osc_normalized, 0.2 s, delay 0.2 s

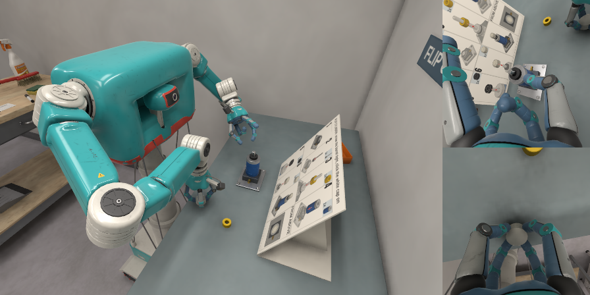R 309 -112 884, 1 0 -100, -81 -59 0, 27, tips 0 -21 123, 23 0 123, 0 19 122, -18 0 122. L 382 110 1012, 60 -48 -64, -61 -79 2, 36, tips 0 25 124, 98 0 106, 0 -25 123, 17 0 79. Base. Camera 611 -556 1481, -36 73 -58, 90 44 0

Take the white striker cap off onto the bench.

[-0.001, 0.001, -0.006, 0.000, 0.000, 0.000, 0.81, 0.000, 0.000, 0.000, -0.001, -0.006, 0.004, 0.000, 0.000, 0.000, -0.004, -0.006, 0.004, 0.000, 0.000, 0.000, 0.000, 0.000, 0.000, 0.42, 0.000, 0.000, 0.000, 0.000, 0.000, 0.000, 0.000, 0.000, 0.000, 0.000, 0.000, 0.000, 0.000, 0.000, 0.000]
